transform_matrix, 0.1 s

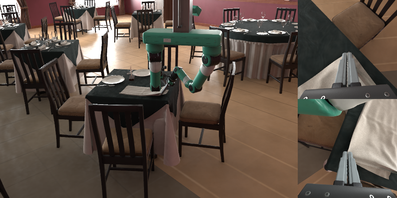R 237 222 799, -7 55 -83, 94 32 13, 2. L 414 237 798, 44 -30 -84, -52 -85 3, 2. Base. Camera -1861 -416 1757, 85 31 -42, 33 -94 -4
right matrix: -0.337 0.939 -0.074 0.237 0.772 0.320 0.549 0.222 0.539 0.127 -0.833 0.799; gripper: 0.002
left matrix: 0.726 -0.524 0.444 0.414 -0.429 -0.851 -0.303 0.237 0.537 0.029 -0.843 0.798; gripper: 0.002
base: 0.000 0.000 0.000

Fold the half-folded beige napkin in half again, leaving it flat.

right matrix: -0.409 0.911 -0.049 0.236 0.761 0.370 0.533 0.216 0.503 0.181 -0.845 0.812; gripper: 0.001
left matrix: 0.739 -0.514 0.436 0.414 -0.411 -0.856 -0.312 0.230 0.534 0.051 -0.844 0.812; gripper: 0.000
